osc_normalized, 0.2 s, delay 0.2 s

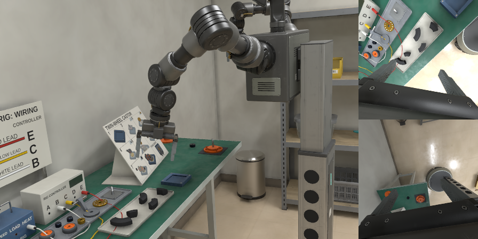R 423 -446 445, 0 0 -100, -99 -16 0, 110. L 298 619 217, 20 6 -98, -80 -56 -20, 110. Base. Camera -436 1592 631, 52 -82 -23, -85 -52 -8

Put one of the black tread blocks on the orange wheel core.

[0.000, 0.000, 0.000, 0.000, 0.000, 0.000, -1.00, 0.029, -0.128, -0.171, -0.108, 0.049, 0.283, -1.00, 0.000, 0.000, 0.000]
